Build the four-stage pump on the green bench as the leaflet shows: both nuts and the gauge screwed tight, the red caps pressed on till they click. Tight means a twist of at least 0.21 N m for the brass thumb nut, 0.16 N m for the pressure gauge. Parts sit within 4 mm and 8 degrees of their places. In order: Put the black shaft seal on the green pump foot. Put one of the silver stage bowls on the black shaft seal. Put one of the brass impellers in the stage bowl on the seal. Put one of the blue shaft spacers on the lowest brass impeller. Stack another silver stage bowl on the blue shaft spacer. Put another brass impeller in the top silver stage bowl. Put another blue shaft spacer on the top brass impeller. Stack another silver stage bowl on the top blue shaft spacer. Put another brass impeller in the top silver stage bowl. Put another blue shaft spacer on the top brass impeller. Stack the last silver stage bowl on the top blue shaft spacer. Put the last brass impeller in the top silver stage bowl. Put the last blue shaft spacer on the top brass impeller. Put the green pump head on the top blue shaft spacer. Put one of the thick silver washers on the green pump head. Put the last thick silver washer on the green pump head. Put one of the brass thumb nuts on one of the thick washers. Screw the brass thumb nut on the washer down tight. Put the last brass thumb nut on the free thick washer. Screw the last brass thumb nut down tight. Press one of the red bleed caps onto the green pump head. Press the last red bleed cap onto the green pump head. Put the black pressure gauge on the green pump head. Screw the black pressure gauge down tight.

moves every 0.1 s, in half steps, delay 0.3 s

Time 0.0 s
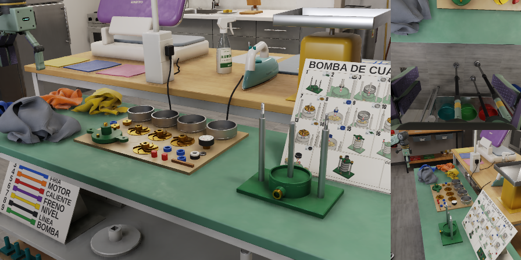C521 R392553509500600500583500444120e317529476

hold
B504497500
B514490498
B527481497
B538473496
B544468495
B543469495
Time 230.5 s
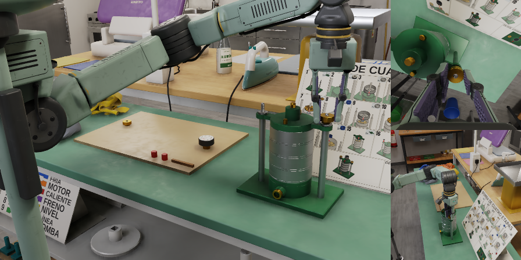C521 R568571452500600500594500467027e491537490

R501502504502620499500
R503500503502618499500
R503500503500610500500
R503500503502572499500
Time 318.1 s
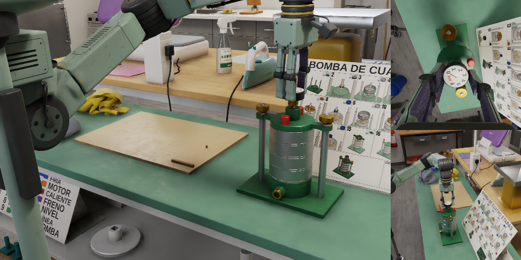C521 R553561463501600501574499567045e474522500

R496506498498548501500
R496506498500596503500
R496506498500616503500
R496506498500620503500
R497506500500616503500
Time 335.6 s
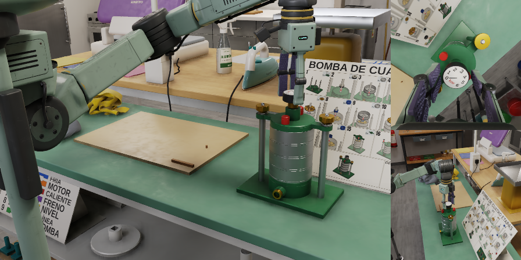C521 R553563463500600500521500402056e479534503

R500498500499382498500
R500498500500384497500
R500500500500386500500
R500500500500384500500
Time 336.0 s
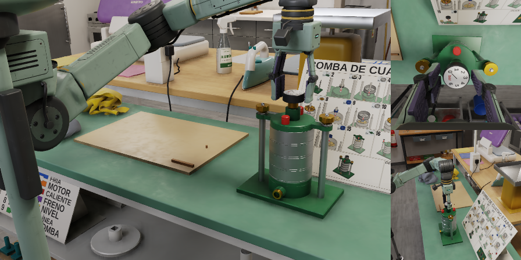C521 R553563463500600500582501443056e477530502

R500500500500384500500
R500498500500384500500e496492498
R500500500500382500500
R500502500499386498500e501506504
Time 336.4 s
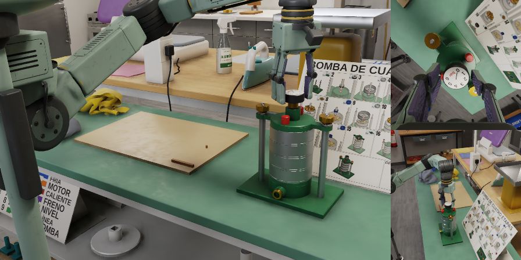C521 R553563463500600500593500536056e474524501

R500500500500386500500
R500500500500384500500e504508502
R502500499500384500500
R502500499500382500500e500500500
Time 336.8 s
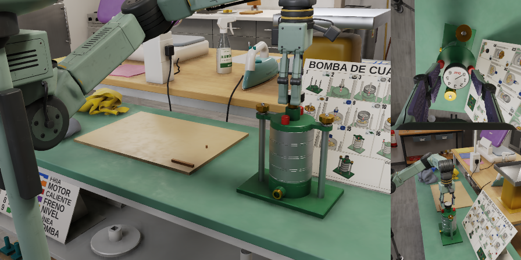C521 R553563463500600500533500594056e474523501

R500498500502384499500e500500500
R499500498500384500500e501506502
R497500500500384500500e501504502
R500500500500384500500e499496498
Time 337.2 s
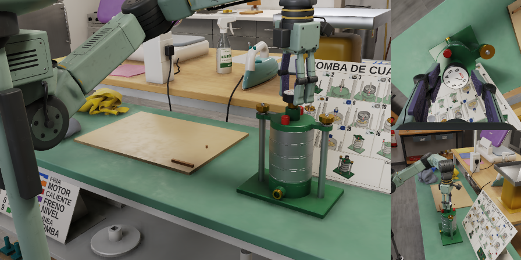C521 R553562463500600500450500587056e474523501

R500500500500384500500e500500500
R500500500500408500500
R500500500500456500500
R500500500500488500480
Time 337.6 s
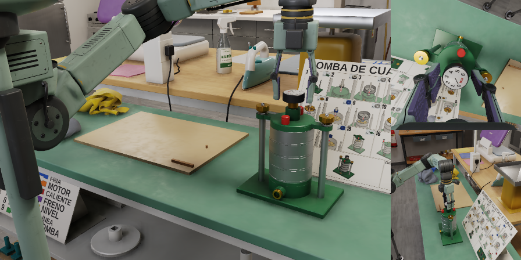C521 R553563463500600500402500518056e474523501

hold
hold
hold
hold
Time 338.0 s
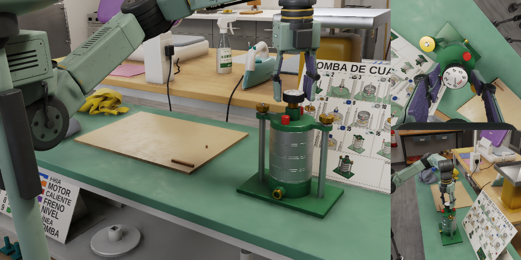C521 R553563463500600500401500488054e473523501

hold
hold
hold
R499500498500526500500
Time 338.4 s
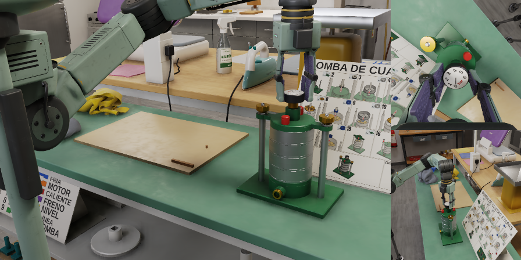C521 R553563463500600500401500488044e473523501

R499500498500572500500
R497500500500606500500e514530509
R497500500500618500500
R497500500500620500500
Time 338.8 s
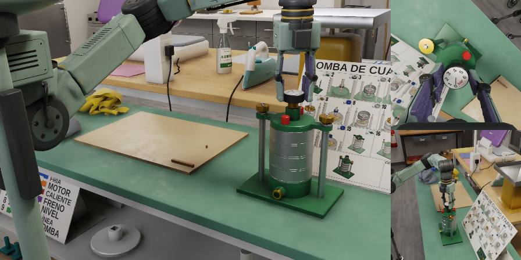C521 R553563463500600500400500501044e474523501

R500500500500618500500
R500500500501620502500
R500500500500618500500
R500500500500620500500e506510500
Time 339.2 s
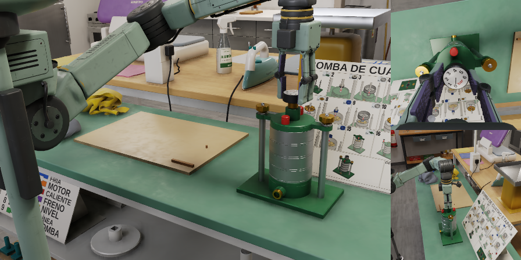C521 R553563463500600500435500576044e476529502

R500500500501618502500e502500499
R499500498501618502500
R499500498501616502500e502502499
R499500498500618500500e499494498
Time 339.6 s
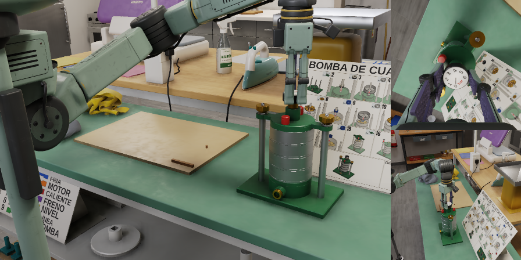C521 R553563463500600500517500599044e478533503

R499500498500620500500
R497500497500618500500e500498500
R497500497500616500500e496492498
R497500497500618500500
